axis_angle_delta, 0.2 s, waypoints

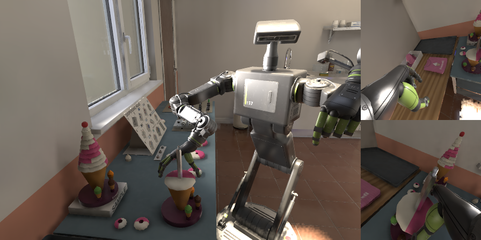R 590 -45 163, 29 24 -93, 73 -68 5, 96, tips 15 -26 115, 21 119 116, 4 120 117, -13 120 113, -28 116 93. L 472 354 412, -1 -18 -98, -100 7 0, 27, tips 15 -18 124, 15 -76 125, 6 -43 74, -10 -41 66, -22 -39 60. Base. Camera 1046 465 648, -64 -69 -35, -72 69 -4

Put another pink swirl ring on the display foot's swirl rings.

right position: 0.0 0.0 0.0; gripper: 9.6; thumb: 0.0 0.0 0.0; index: 0.0 0.1 0.0; middle: 0.0 0.1 0.0; ring: 0.0 0.0 0.0; little: 0.0 0.0 0.0
left rotation: 0.60 -0.80 -0.08 0.1; gripper: 3.5; thumb: 0.0 0.8 0.1; index: 0.0 -1.1 0.0; middle: -0.1 -0.2 0.6; ring: 0.0 -0.1 0.2; little: 0.0 0.0 0.0
base: 0.0 0.0 0.0
